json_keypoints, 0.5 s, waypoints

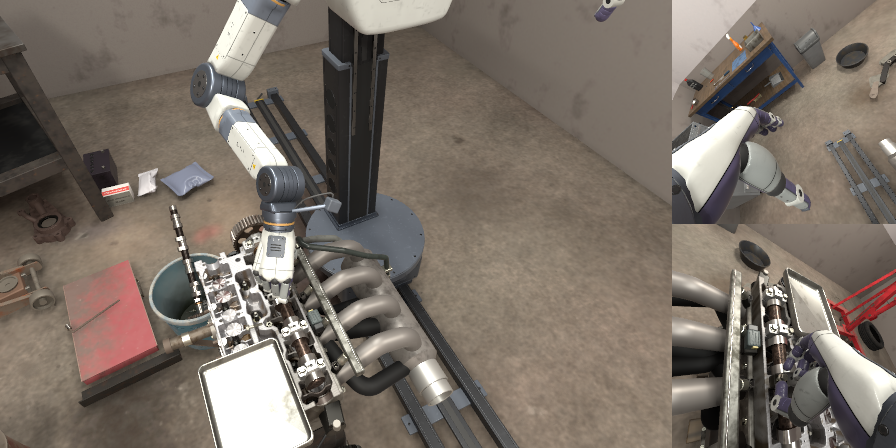R 432 -442 743, -1 0 -100, 85 -53 -1, 7, tips 17 31 107, 18 63 108, 6 44 74, -10 40 65, -22 39 58. L 624 -13 1259, 0 0 -100, -100 0 0, 96, tips 15 12 123, 21 -106 124, 4 -106 125, -13 -107 122, -28 -104 102. Base. Camera 920 -563 1474, -61 29 -74, 44 90 -1
{"right": {"points": [433.6, -441.4, 863.0, 420.7, -434.6, 743.1, 443.9, -449.1, 742.9], "thumb": [17.3, 31.0, 107.0], "index": [18.1, 62.8, 108.1], "middle": [6.5, 43.9, 73.7], "ring": [-9.5, 39.9, 64.8], "little": [-21.7, 38.9, 58.4]}, "left": {"points": [624.1, -12.8, 1378.7, 566.2, -12.9, 1258.7, 682.2, -12.9, 1258.7], "thumb": [15.0, 12.0, 123.1], "index": [21.1, -105.6, 124.2], "middle": [4.0, -106.2, 125.3], "ring": [-12.6, -106.9, 121.5], "little": [-28.2, -104.4, 102.2]}, "base": [0.0, 0.0, 0.000]}

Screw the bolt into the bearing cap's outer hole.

{"right": {"points": [434.6, -442.5, 863.7, 420.9, -445.0, 743.7, 447.6, -438.6, 743.7], "thumb": [17.3, 31.0, 106.0], "index": [18.1, 62.7, 108.1], "middle": [6.5, 43.9, 73.9], "ring": [-9.5, 39.9, 65.8], "little": [-21.5, 38.8, 59.8]}, "left": {"points": [625.0, -12.9, 1378.3, 566.9, -12.9, 1258.3, 682.9, -12.9, 1258.3]}, "base": [-0.2, 0.0, 0.000]}
